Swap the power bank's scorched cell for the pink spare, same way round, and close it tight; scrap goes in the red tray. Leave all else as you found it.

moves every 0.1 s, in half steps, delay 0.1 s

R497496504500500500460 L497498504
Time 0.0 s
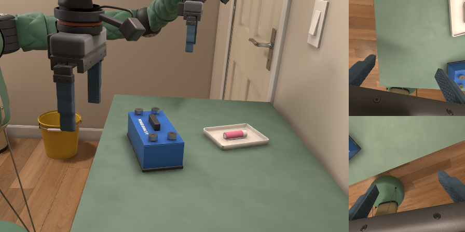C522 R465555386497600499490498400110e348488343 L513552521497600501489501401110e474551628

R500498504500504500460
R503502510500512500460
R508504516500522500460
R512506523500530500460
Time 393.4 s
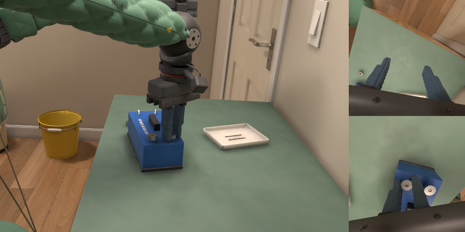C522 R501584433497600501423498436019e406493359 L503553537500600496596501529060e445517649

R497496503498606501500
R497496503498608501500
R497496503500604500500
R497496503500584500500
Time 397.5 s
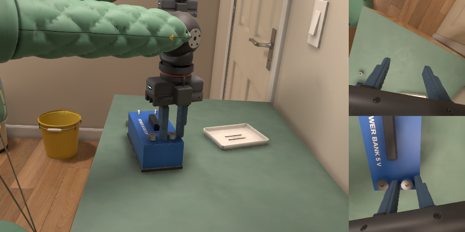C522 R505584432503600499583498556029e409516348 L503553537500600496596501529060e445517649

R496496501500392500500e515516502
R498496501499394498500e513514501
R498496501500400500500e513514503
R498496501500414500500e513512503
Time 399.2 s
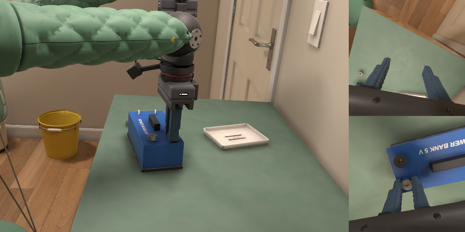C522 R504583434501600503475498597018e410521347 L503553537500600496596501529060e445517649

R499494502499592498500e509490510
R499496502500600500500e509490510
R499496502500600500500e509486510
R497496503500604500500e509484512
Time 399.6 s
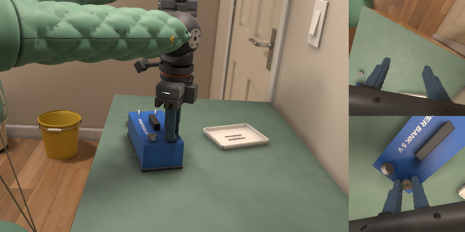C522 R505584433503600501545498589018e410518347 L503553537500600496596501529060e445517649

R497496503500604500500e508484512
R497496503500604500500e508482512
R497496503500602500500e510480514
R497496503500600500500e510480514
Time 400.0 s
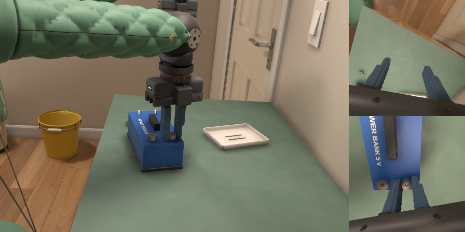C522 R505584431503600499595498531018e409514349 L503553537500600496596501529060e445517649

R497494503500598500500e510482514
R499496502500582500500e510484514
R499496502500556500500e512488513
R499496502500532500500
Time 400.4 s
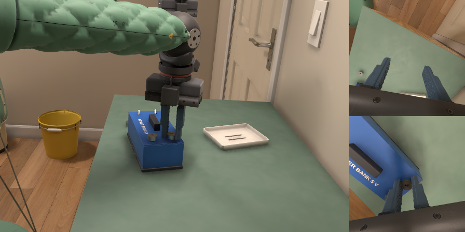C522 R504584431501600497596498473018e408511350 L503553537500600496596501529060e445518649

hold
hold
R499496502500514500500
R499496502500528500500
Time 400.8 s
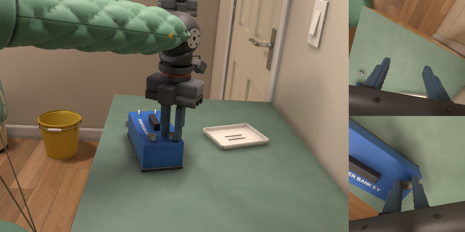C522 R504584430501600497591498459018e408510350 L503553537500600496596501529060e445518649

R497496503500534500500
R497496503500534500500
R497496503500534500500
R497496503500532500500
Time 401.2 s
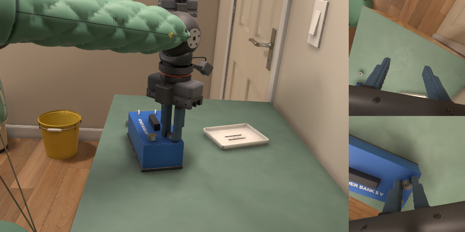C522 R503584430500600497579498439018e408508351 L503553537500600496596501529060e445518649

R497496503500520500500
hold
hold
R499496502500514500500e514502505
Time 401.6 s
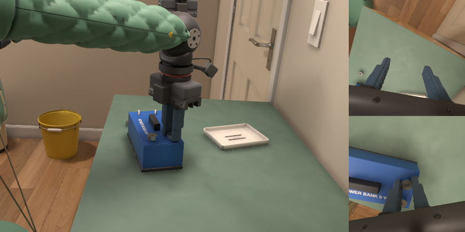C522 R503584430500600497569498428018e408507351 L503553537500600496596501529060e445518649

R498496501500528500500
R498496501500534500500
R497496503500536500500
R497496503500536500500
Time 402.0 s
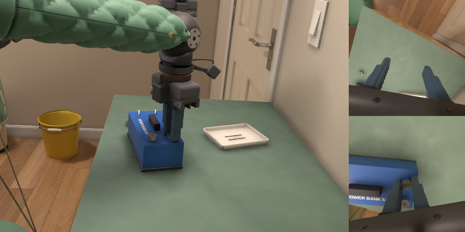C522 R502584431499600497556498417018e408506352 L503553537500600496596501529060e445517649

R497496503500532500500
R496496501500520500500
hold
hold
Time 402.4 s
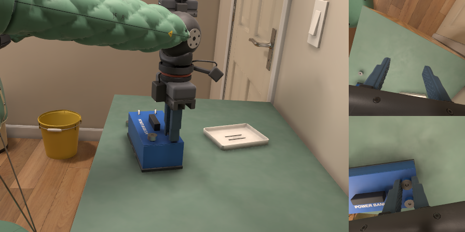C522 R502584431499600497537498407018e407505352 L503553537500600496596501529060e445517649

R499496502500502500500
R499496502500504500500
R498496501500516500500
R498496501500528500500
R498496501500534500500
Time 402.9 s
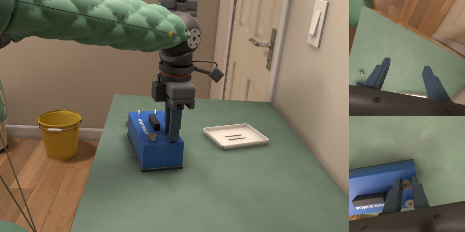C522 R502584431498600498533498405018e407504353 L503553537500600496596501529060e445517649

R498496501500538500500e513496511
R498496501500538500500e513496511
R498496501500534500500e513492511
R498496501500522500500e513494511
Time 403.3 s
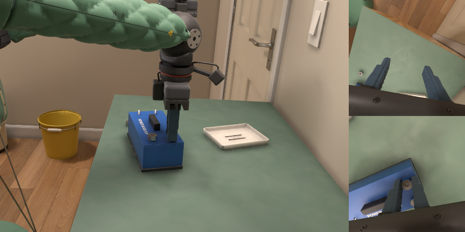C522 R501584431498600498508499400018e407503353 L503553537500600496596501529060e445518649

Re513498509
hold
hold
R498496501498518499500
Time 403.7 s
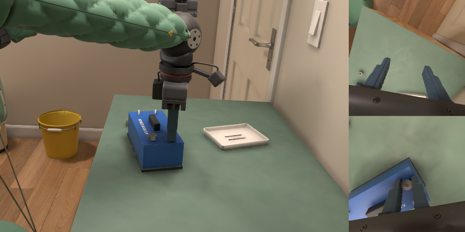C522 R501584431497600499499499400019e407502354 L503553537500600496596501529060e445518649

R498496501498532499500
R498496501500538500500
R498496501500538500500
R498496501500536500500
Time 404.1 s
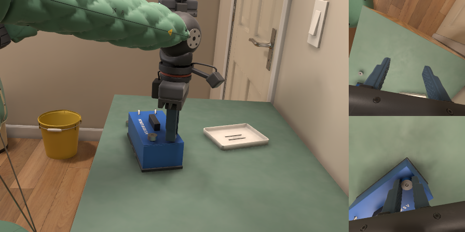C522 R501584432497600499479499402020e407499355 L503553537500600496596501529060e445518649

R498496501500534500500
R498496501498522501500
hold
hold
